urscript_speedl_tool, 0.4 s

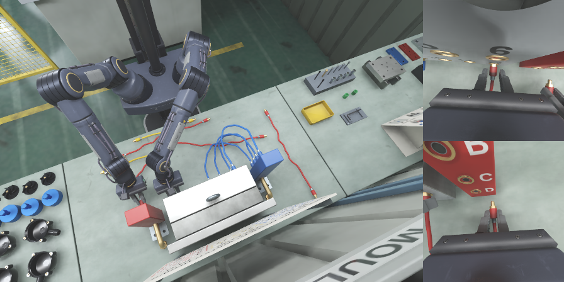R -298 966 117, 20 86 -46, -92 1 -39, 15. L -149 951 141, 17 90 -39, -92 0 -39, 26. Base. Camera 1019, 1 92 38, 100 -1 0

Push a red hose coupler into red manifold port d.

speedl(in_tool([0.000, 0.000, 0.000, 0.00, 0.00, 0.00]), a=5) # right
rq_move(255) # right
speedl(in_tool([-0.002, -0.002, -0.018, 0.00, 0.00, 0.00]), a=5) # left
rq_move(194) # left
set_base([0.000, 0.000, 0.000])
